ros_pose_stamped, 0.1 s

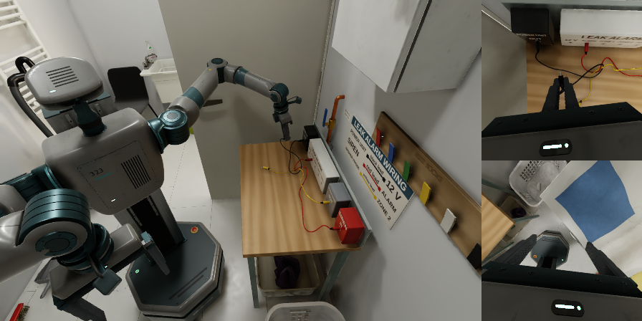R 512 -101 348, 0 0 -100, 0 -100 0, 128. L 209 752 146, 9 18 -98, 88 -48 0, 12. Base. Camera 816 -8 848, -60 44 -66, 65 76 -8
right_pose: {position: {x: 0.5123, y: -0.1008, z: 0.3485}, orientation: {x: 1.000, y: 0.000, z: -0.001, w: 0.001}}
right_gripper: {position: 0.1280}
left_pose: {position: {x: 0.2094, y: 0.7516, z: 0.1462}, orientation: {x: -0.854, y: -0.509, z: -0.087, w: 0.053}}
left_gripper: {position: 0.0118}
base: {forward: 0.0000, left: 0.0000, turn_left: 0.000}

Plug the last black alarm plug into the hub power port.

right_pose: {position: {x: 0.5121, y: -0.1007, z: 0.3487}, orientation: {x: 1.000, y: 0.000, z: 0.000, w: 0.000}}
left_pose: {position: {x: 0.2146, y: 0.7604, z: 0.1058}, orientation: {x: -0.865, y: -0.491, z: -0.087, w: 0.051}}
left_gripper: {position: 0.0000}
